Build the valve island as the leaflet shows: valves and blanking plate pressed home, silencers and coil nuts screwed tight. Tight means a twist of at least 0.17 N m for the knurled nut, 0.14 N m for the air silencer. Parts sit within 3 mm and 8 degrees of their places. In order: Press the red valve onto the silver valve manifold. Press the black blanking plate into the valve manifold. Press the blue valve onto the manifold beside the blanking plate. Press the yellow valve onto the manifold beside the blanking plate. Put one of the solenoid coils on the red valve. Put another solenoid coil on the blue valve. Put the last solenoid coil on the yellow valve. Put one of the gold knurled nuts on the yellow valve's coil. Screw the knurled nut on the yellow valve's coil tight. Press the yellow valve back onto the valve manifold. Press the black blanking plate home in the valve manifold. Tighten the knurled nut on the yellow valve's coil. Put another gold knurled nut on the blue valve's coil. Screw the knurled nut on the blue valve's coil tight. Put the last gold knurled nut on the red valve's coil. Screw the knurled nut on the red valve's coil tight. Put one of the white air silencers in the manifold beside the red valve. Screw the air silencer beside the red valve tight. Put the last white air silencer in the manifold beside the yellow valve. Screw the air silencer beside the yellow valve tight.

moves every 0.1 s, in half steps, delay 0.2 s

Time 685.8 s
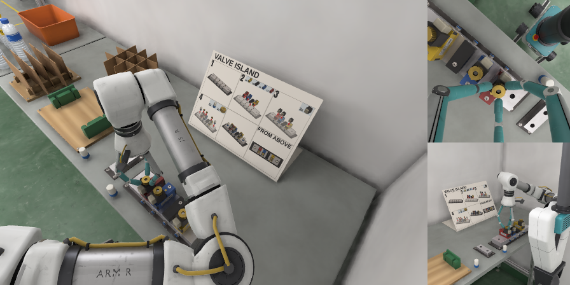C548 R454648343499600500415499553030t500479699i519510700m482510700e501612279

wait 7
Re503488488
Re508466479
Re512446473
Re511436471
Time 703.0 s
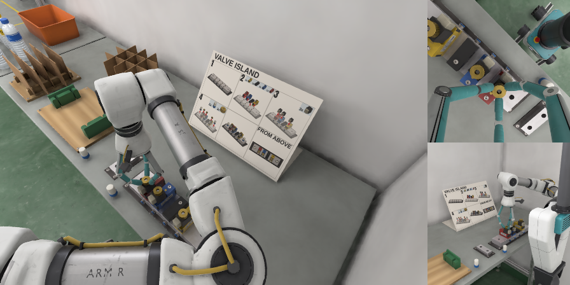C548 R454648343499600500415499552020t500484699i515509699m486508699e504597274

R496498500t500505499m506495498
Rt500502499i497499499m503498499
Rt500499500i501500500m500501500
Ri501501500m499501500
Rt500499500i501501500m498501500
Rt500498500i502502500m498501500
Rt500497500m498501500
Rt500498500i501501500m498501500
Ri501500500m497501500
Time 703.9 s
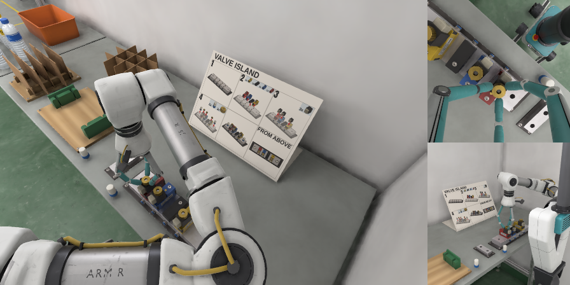C548 R454648343499600500415499553028t500479699i518511699m483510700e504598274

Rt500499500m498501500
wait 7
R498498500500492500500
R498498500500470500500
R498498498500446500500
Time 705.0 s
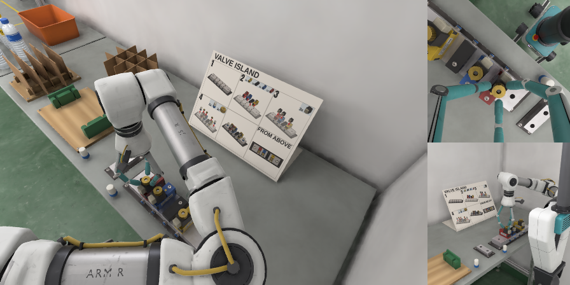C548 R454648343499600500414499552031t500478699i519511699m481511700e504598274

R496498498500430500500
R496496500500426500500
R496496500500426500500
R496498500500426500500
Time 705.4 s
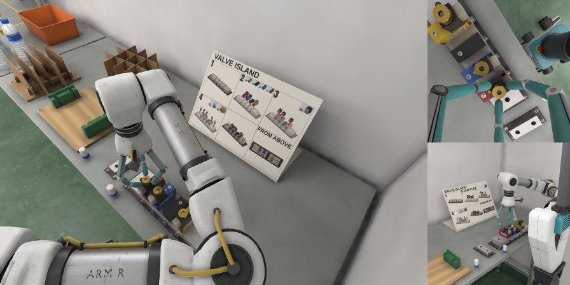C548 R454648343499600500401499517031t500478699i519511699m481511700e504598274

R496498500500424500500
R496498500500424500500
R496498500500424500500
R498498500500426500500
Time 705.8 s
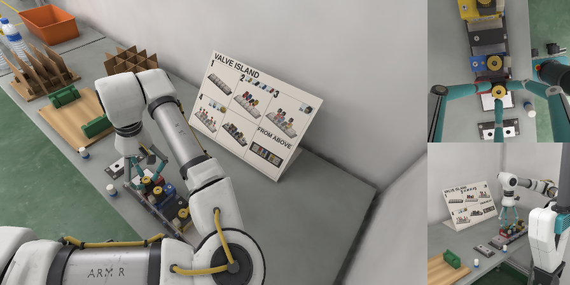C548 R454648343499600499404498471031t500478699i519511699m481511700e503599275

R498498498500426500500
R498498498502426500500
R496498500502424500500
R496498500500424500500
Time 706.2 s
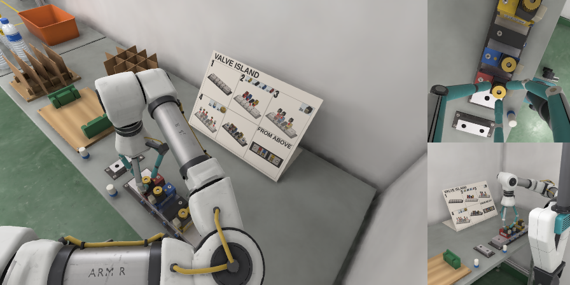C548 R455648343499600499427498431031t500478699i519511699m481511700e503600275

R496498500500424498500
R498498500500426498500
R496498500500426500500
R496498500500424500500
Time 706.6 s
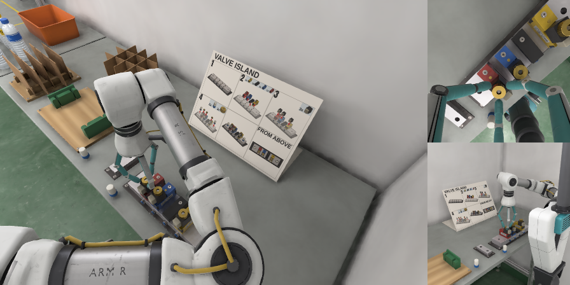C548 R455648343500600499466499406031t500478699i519511699m481511700e503600275

R496498500500424500500
R498496500500424500500
R498496498500426500500
R498498500500426500500
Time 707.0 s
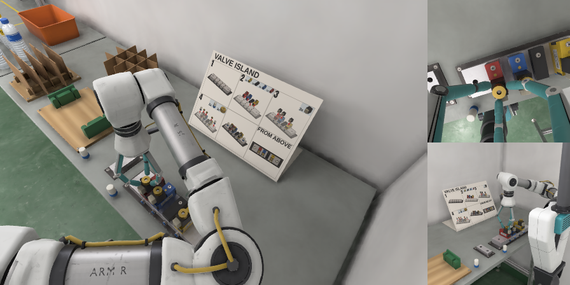C548 R455648344500600499512499401031t500478699i519511699m481511700e503601276

R496498500500426500500
R496498500500424500500
R496498498500424500500
R498498498500424500500
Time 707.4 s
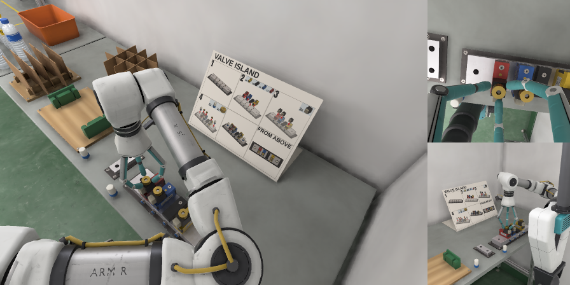C548 R455648344501600499555499417031t500478699i519511699m481511700e503602276

R498498498500432500500
R496498500500456500500
R496498500
hold
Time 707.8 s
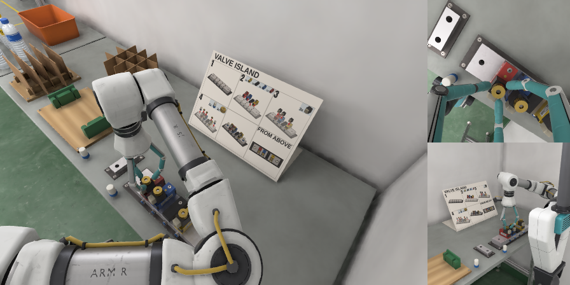C548 R455648344501600499584499445031t500478699i519511699m481511700e503602276

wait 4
Rt500503500i497499500m503498500
Rt500504500i496498500m504497500
Rt500504500m504497500
Rt500504500i497498500m505497500
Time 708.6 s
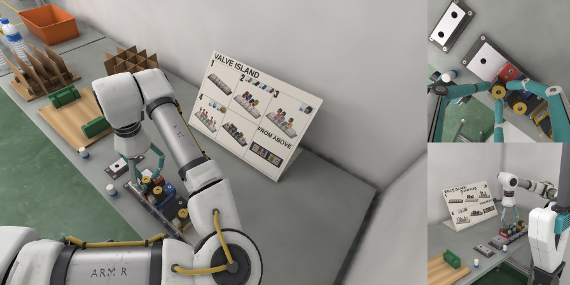C548 R455648344501600499585499447027t500480699i517510699m483510700e503602276

Rt500504500i496498500m505498500
Rt500501500i499499500m502499499
Rt500505498i494496498m507496497
Rt500508497i490494496m511493495
hold
hold
Rt500506498i492495497m509494497
Rt500504499i494497498m507496498
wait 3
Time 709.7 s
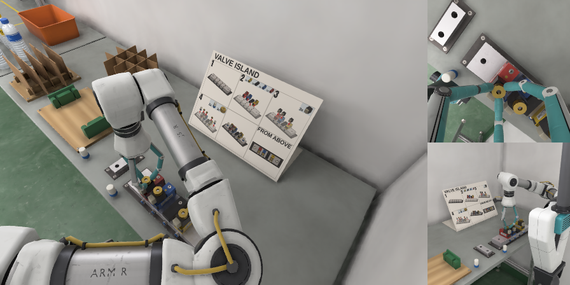C548 R455648344501600499585499447021t500483699i515508699m486508700e503602276

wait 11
R496498500500510500500
R496498500500540500500
R496498500500570500500
R496498500500590500500
R496498500500596500500
R496498500500596498500
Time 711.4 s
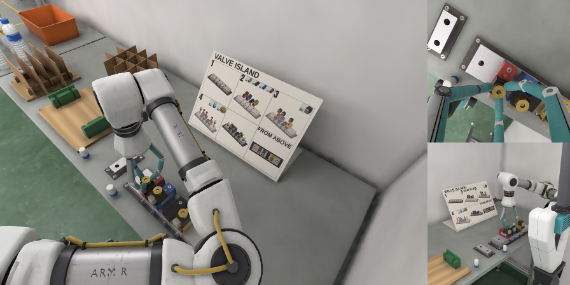C548 R455648344501600499567499426021t500483699i515508699m486509700e503602276

R496498500500596498500
R496498500500596498500
R498498500500598500500
R498496500500598500500i492497498m506494498
